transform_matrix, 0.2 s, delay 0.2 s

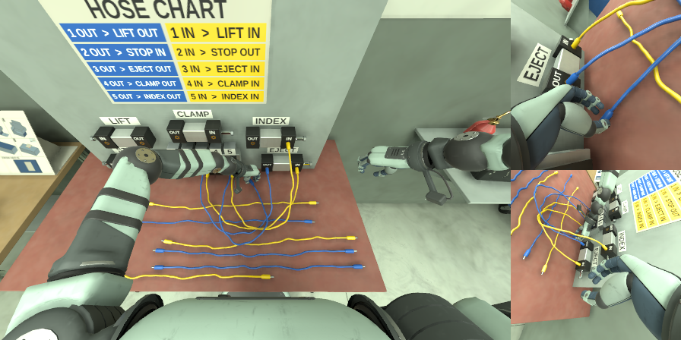R 425 -322 1125, 23 -14 -96, 51 86 0, 22, tips 12 22 104, 20 56 105, 5 57 106, -8 34 55. L 567 17 848, 8 5 -100, -47 88 1, 18, tips 12 -24 104, 20 -55 105, 5 -56 105, -8 -34 55. Base. Head 0 54. Camera 127 -2 1546, 58 0 -81, 0 -100 0
right matrix: -0.827 0.513 0.230 0.425 0.494 0.858 -0.141 -0.322 -0.270 -0.003 -0.963 1.125; gripper: 0.022; thumb: 0.012 0.022 0.104; index: 0.020 0.056 0.105; middle: 0.005 0.057 0.106; ring: -0.008 0.034 0.055
left matrix: -0.880 -0.469 0.078 0.567 -0.466 0.883 0.050 0.017 -0.093 0.008 -0.996 0.848; gripper: 0.018; thumb: 0.012 -0.024 0.104; index: 0.020 -0.055 0.105; middle: 0.005 -0.056 0.105; ring: -0.008 -0.034 0.055
base: 0.000 0.000 0.000
head: 0.002 0.947

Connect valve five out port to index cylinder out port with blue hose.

right matrix: -0.827 0.513 0.229 0.424 0.494 0.858 -0.140 -0.322 -0.269 -0.003 -0.963 1.125; index: 0.020 0.057 0.105
left matrix: -0.864 -0.499 0.067 0.568 -0.496 0.866 0.054 0.016 -0.085 0.013 -0.996 0.826; gripper: 0.021; thumb: 0.012 -0.022 0.105; index: 0.020 -0.056 0.105; ring: -0.009 -0.034 0.055
